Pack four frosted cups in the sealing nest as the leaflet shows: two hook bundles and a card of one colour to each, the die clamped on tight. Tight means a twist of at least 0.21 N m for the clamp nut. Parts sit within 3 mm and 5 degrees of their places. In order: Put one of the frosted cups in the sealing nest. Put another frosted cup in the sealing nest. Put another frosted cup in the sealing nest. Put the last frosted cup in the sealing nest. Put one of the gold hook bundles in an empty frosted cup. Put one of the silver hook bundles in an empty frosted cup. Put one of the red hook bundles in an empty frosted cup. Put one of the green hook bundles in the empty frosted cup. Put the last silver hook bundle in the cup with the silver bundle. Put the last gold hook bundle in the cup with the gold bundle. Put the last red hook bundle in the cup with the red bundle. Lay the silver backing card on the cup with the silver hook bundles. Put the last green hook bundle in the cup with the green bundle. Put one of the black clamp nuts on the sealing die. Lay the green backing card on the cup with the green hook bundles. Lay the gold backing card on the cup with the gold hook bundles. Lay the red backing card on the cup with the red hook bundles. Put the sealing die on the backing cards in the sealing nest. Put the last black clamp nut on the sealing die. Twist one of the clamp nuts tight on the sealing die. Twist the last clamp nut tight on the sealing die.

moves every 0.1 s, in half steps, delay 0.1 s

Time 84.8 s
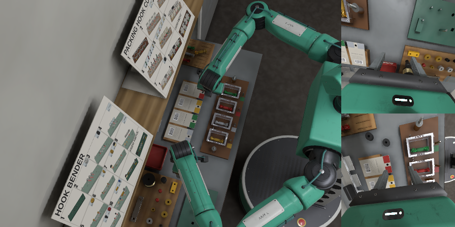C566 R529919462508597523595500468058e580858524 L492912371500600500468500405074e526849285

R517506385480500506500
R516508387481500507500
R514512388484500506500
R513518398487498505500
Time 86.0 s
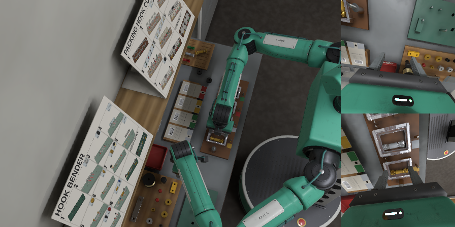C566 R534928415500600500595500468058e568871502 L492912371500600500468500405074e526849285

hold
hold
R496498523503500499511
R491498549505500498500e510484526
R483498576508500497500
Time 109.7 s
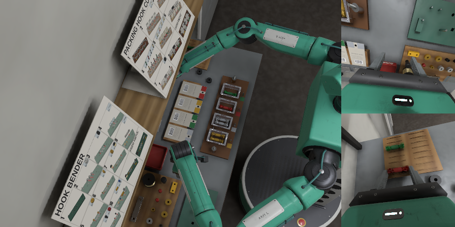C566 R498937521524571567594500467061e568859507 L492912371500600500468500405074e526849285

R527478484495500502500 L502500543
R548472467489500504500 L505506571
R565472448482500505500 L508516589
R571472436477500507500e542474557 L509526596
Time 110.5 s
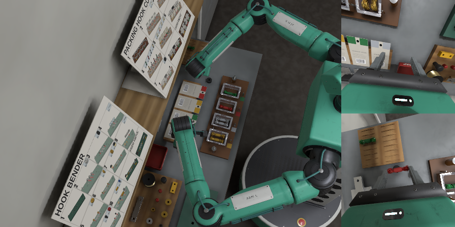C566 R520927499515588546595501468061e582851527 L494922403501600500468500405074e515854311

R559484413466500511500e538506533 L508546561
R558486410465500510500e532508526 L505538537e495518544
R558488406467500509500e527516519 L501526516
R559492404469500510500e521520512 L500512504
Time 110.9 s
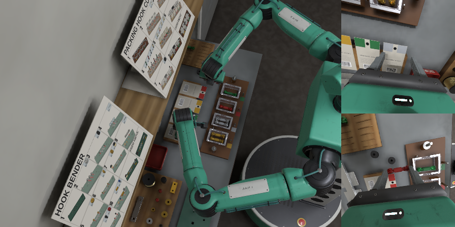C566 R533923480507597523595501468061e591852534 L495931415500600500468500405074e513860324

R558500406472500509500e516524507 L500506500
R551508418477500507500e510526502
R544518432482500505500e503528497 L503500499
R530520454488500501500
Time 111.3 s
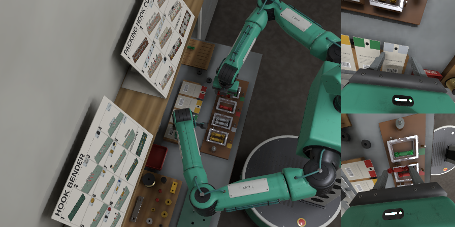C566 R545924462501600505595501468061e594857536 L494932415500600500468500405074e513860325

R519520473494500499500
R508512486
R502506495497500501500
hold
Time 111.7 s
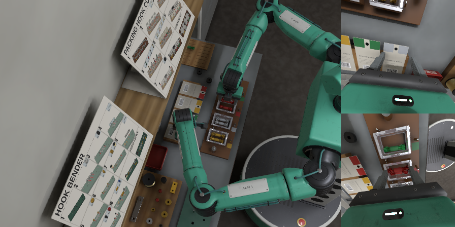C566 R548928456500600500595500468061e594861536 L495932415500600500468500405074e513861325

hold
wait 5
R502498496 L501498498
hold
hold
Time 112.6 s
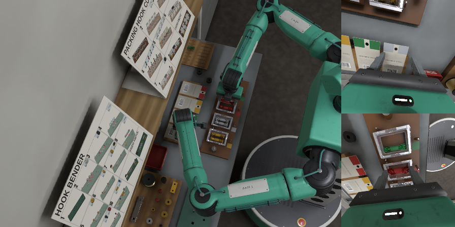C566 R548928456500600500595500468061e595861536 L494932415500600500468500405074e513861325

hold
R501500498
R500504496
R500512496
R502516496
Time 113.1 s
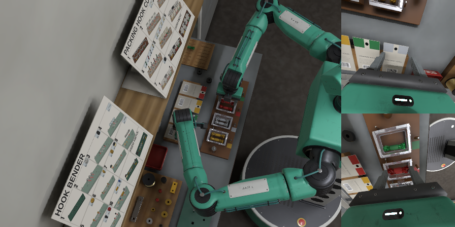C566 R548929456500600500595500468061e594861535 L494932415500600500468500405074e513861325

R503516499 L503498499
R502514501
R502508501
hold
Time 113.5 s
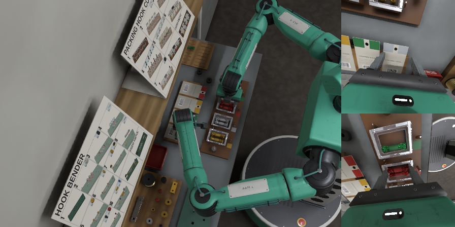C566 R548932455500600500595500468061e594863535 L495932415500600500468500405074e513861325

hold
R501498498500500500509
hold
hold
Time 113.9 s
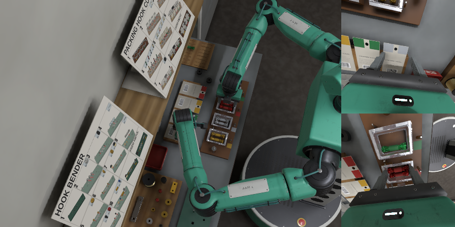C566 R548933455500600500595500468070e594864535 L495932415500600500468500405074e513861325

hold
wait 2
R503494499502500501460
R502492496
R496492485
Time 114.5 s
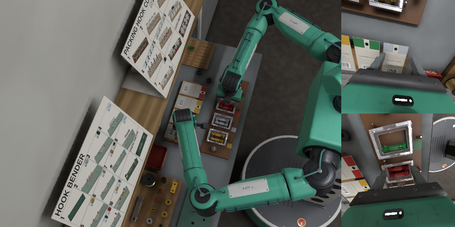C566 R548933455500600500595500468062e594863535 L495932415500600500468500405074e513861325

R490496474500498500500
R491498481
R497500492
hold
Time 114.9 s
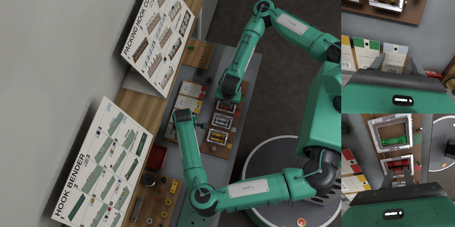C566 R546932452500600500595500469030e591864532 L494932415500600500468500405074e513861325

hold
hold
hold
R502504501 L501506498
R502508501 L501514498
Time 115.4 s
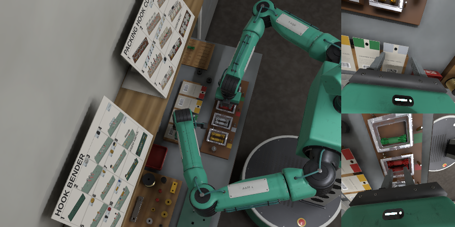C566 R546932452500600500595500469030e591864532 L495932415500600500468500405074e513861325

R503508499 L501512498
L501506498
L501502494
R501502498 L499500488
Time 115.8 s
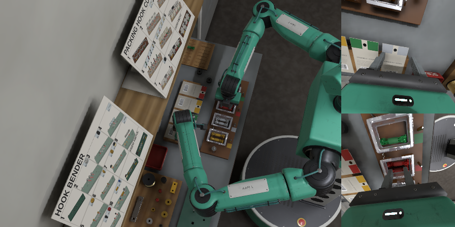C566 R546933452500600500595500469030e591864532 L494935415500600500468500405074e513862325

R502502496 L498500486
R502502495500502500500 L497500488
R503502493 L497492492
R503502493500502500500 L502486496
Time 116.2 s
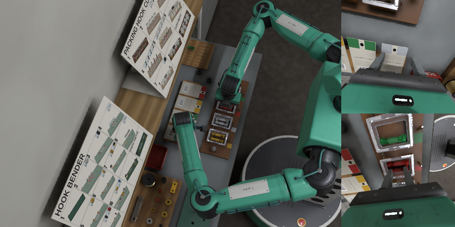C566 R546933451500600500595500468030e590865532 L494935413500600501468501405074e513862323

L518488508
R501500498 L535494516
R501496498 L528496511
R503492499 L510498502
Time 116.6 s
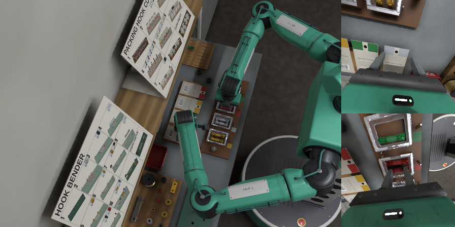C566 R546933451500600501595500468030e590865531 L497933414500600500468500405074e513861324

R503490499
hold
hold
hold
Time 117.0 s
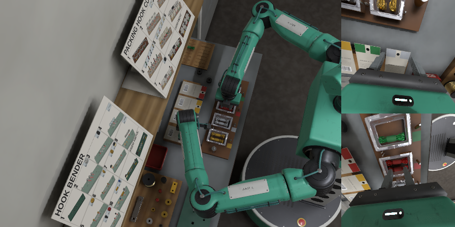C566 R546932450500600500595500468030e590864531 L498933414500600500468500405074e513861324

R500500500500500500540 L503504499
L504510500
L504512500
R503498499 L503510499
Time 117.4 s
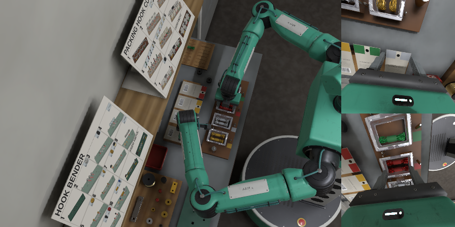C566 R546932451500600500595500468070e590864531 L499935415500600500468500405074e513862324

hold
hold
hold
R494488513503500499500 L503498499500500500486
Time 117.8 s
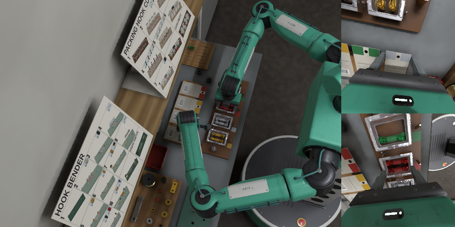C566 R546932451500600500595500468070e590864531 L499936414500600500468500405074e513863324

R486476531505500498500
R474472556510500498500
R464476578515500496500e507464514
R457480590519500493500
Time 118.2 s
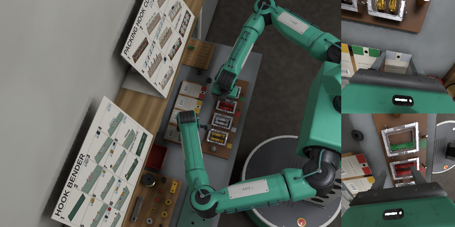C566 R542928460502600506595500468070e591861533 L499936414500600500468500405069e513863324

R455484594521502492500
R455490598526500492500
R457492599528500491500
R457494599531500490500
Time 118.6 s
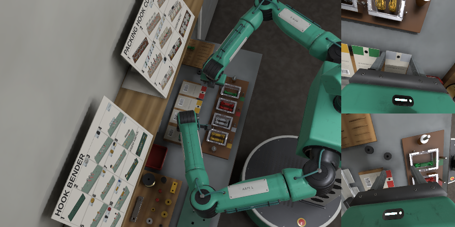C566 R531925481508597522595500467070e591854534 L499936414500600500468500405069e513862324

R456494601531500490500e473478481
R457496599530500492500
R455498598530500492500
R456502601528500491500
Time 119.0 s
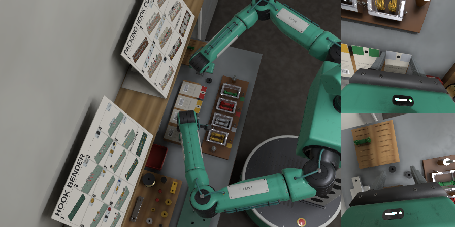C566 R521925503516589543594500467070e587850532 L499936414500600500468500405069e513862324

R456504601528500491500
R457508599526498492500
R456510597523498493500
R461516586520500496500e465512462
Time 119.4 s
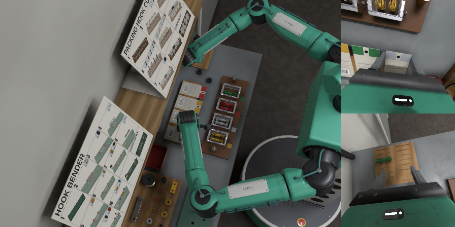C566 R511926525522578559594499467070e581850526 L499936414500600500468500405069e513862324

R468520571517500497500e471516463
R477518547512498499500
R487518523
R495512506
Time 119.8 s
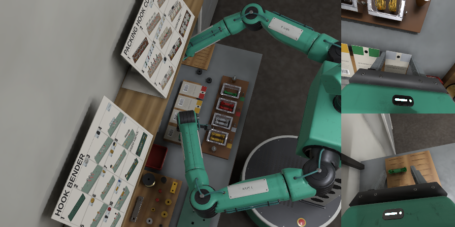C566 R505930539524571566594499466070e576853520 L499936414500600500468500405069e514862324

R500506500
hold
hold
hold
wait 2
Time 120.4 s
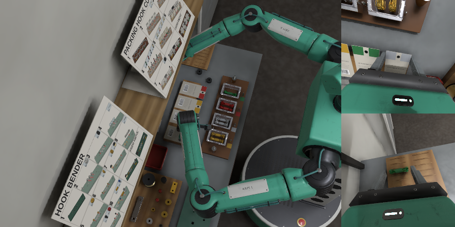C566 R504932540523571567594500467070e575855519 L499936414500600500468500405069e514862324

R503506499
R504512502
R504516502
R503516499
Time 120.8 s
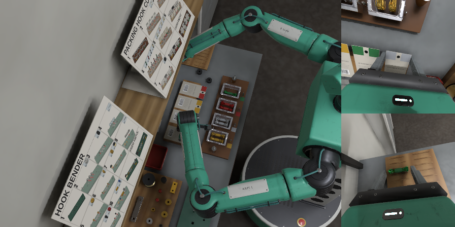C566 R504934540523571567594500467070e575856519 L499936414500600500468500405069e514862324

R502510496
hold
hold
hold
R503498499500500500489
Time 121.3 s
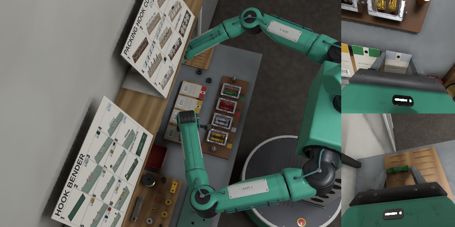C566 R504936540523571567594500467070e575857518 L499936414500600500468500405069e513862324

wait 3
R503498499500500500497
hold
hold
R509484491
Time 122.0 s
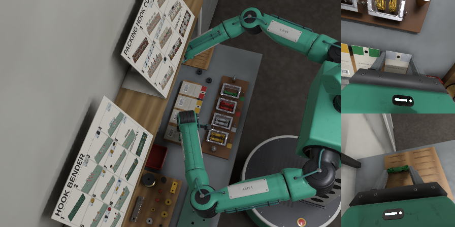C566 R504936540523571567594500467061e575857518 L499936414500600500468500405069e514862324

R518470480495500502500
R536462459489500504500
R551462440482500505500
R560466426476500509500e546472549
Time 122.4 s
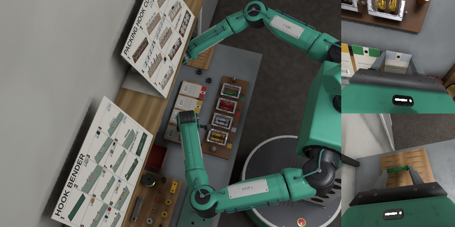C566 R510931533522575563594500467061e579853523 L499936414500600500468500405069e514862324

R563470419474500510500
R567478416470500508500
R567482416467500509500
R566486413465502510500
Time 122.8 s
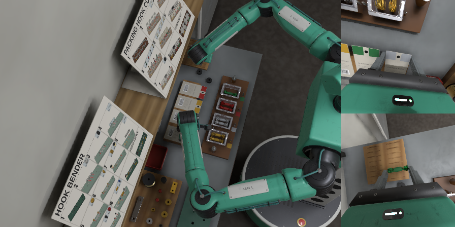C566 R522925518516586549595501468061e590849535 L499936414500600500468500405069e513862324

R565488411465502510500e548504530
R566490413466500511500e547502528
R566492413466500511500
R567498412469500510500
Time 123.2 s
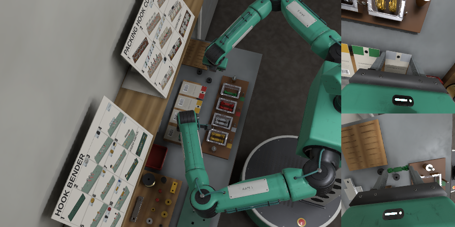C566 R538923497507597523595501468061e602849542 L499936414500600500468500405069e513862324

R566504413473500507500
R559510419477500507500
R548516432482500505500
R531518455488500503500
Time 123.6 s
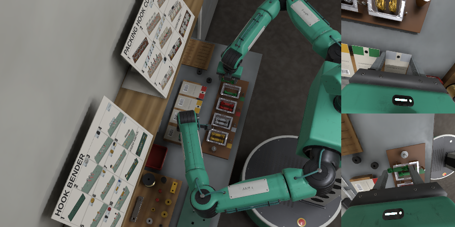C566 R551924480501600505595501468061e610853546 L499936414500600500468500405069e513862324

R518518475493500501500
R509514489
hold
R501502498
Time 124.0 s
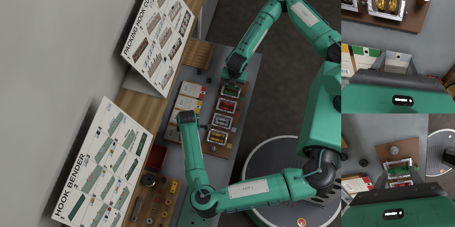C566 R554928475500600500595500468061e612856546 L499936414500600500468500405069e513862324

hold
hold
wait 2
R503508499
R503518499e496502498
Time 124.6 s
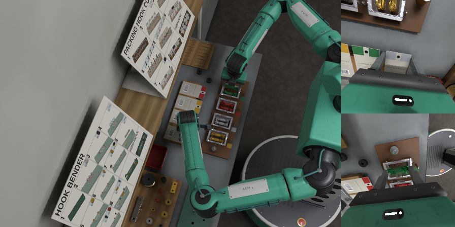C566 R554928475500600500595500468061e612857546 L499936414500600500468500405069e513862324

R503520499
R501516498
hold
hold
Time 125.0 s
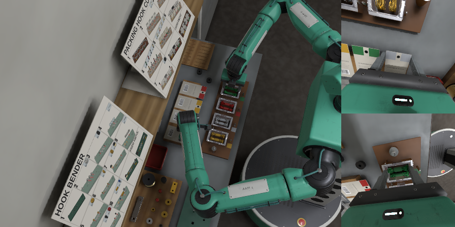C566 R554932475500600500595500468061e611858546 L499936414500600500468500405069e513862324

hold
R503498499500500500509
hold
R501500498
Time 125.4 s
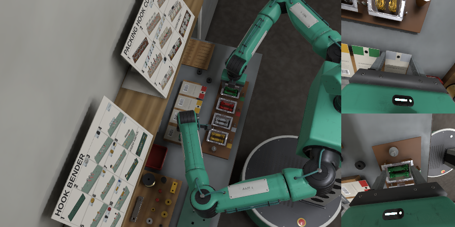C566 R555932475500600500595500468070e611858546 L499936414500600500468500405069e513862324

hold
hold
hold
R490488508500502500500 L503478499
R474478519500504500500 L513458501
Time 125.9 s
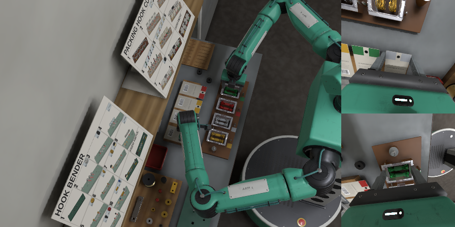C566 R554933475500600500595500468070e611858546 L499936414500600500468500405069e513862324

R452470533500508500500 L540448509
R436468548500512500500 L572450515
R430470563500516500500 L591460522
R431480570502518501500 L604474523
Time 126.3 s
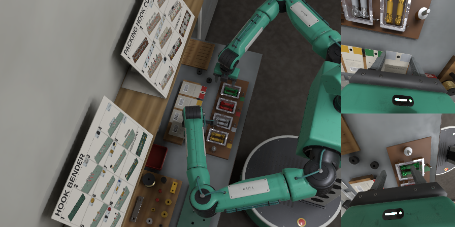C566 R544927482500600500593500462070e610855546 L507926417500600501468500405069e513858324

R428494571502518501500e480494491 L607484525
R426508567501518503500e475496488 L606492524
R429520555499516502500 L607502525
R438526540500512500500 L605512526
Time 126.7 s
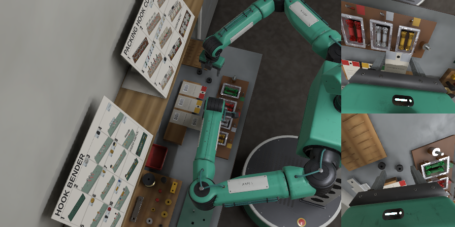C566 R528926498500600500587500450070e607853544 L530922422500600500468500405069e512859331

R456522524502508501500 L597520524
R475516513 L584526518
R489510504 L559524511
R498506499 L531520505
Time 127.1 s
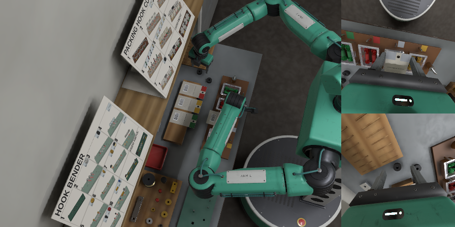C566 R518931504501600500583499445070e601856541 L550926428500600500468500405069e513864343

L513514501
L503508499
hold
hold
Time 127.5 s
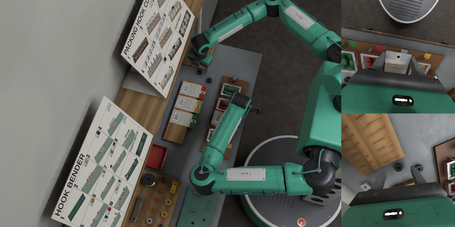C566 R517932505500600500583500445070e601857541 L554930429500600500468500405069e514867346

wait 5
L502500496
hold
hold
hold
R502502496500500500468 L499506497
R500508496 L499516497
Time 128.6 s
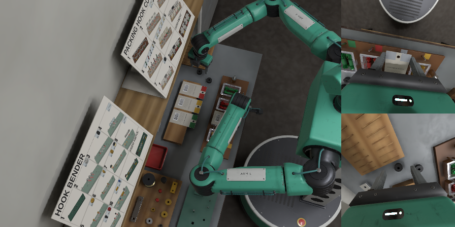C566 R517932505500600500583500445070e601857541 L554930429500600500468500405069e514867345

R499510497 L502518496
R499510497 L501514498
R498508495
R498510495
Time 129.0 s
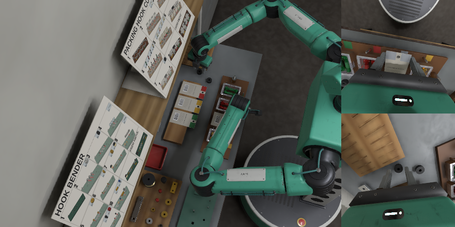C566 R517935504500600500583500445038e600858540 L554934429500600500468500405069e514869345

R500514496
R503520497
R503520499
R501514498
